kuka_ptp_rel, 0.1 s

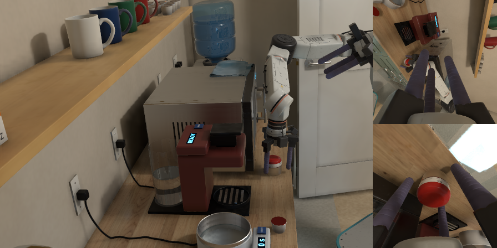R joints 99 22 68 72 72 89 157, 726 -113 28, 6 -6 -100, -70 71 -9, 90. L joints 101 52 107 97 80 61 78, 733 116 433, 63 -62 -47, 33 -33 88, 40. Torso joints 779. Camera 1713 889 793, -49 -78 -38, -82 56 -10

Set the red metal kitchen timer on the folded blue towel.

R: PTP_REL {A1 0.08, A2 -0.03, A3 -0.05, A4 0.01, A5 0.02, A6 0.14, A7 -0.04}
R: GRIP(73.1)
